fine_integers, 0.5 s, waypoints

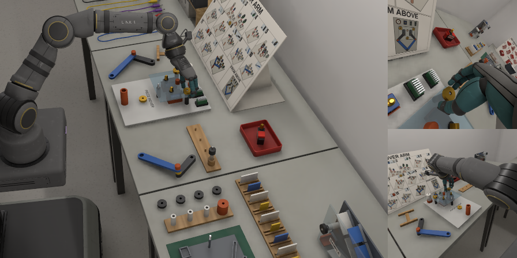R 575 66 65, 1 0 -100, 41 -91 1, 36, tips 13 16 104, 17 64 106, 4 64 105. Camera 353 -1159 1134, 14 69 -71, 99 -16 4
57545,6624,6451,30665,6593,101,3598,1264,1566,10440,1711,6432,10553,364,6416,10530

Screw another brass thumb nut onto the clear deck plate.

57514,6420,7851,30127,8719,99,3607,1277,1525,10442,1716,6382,10574,367,6445,10525
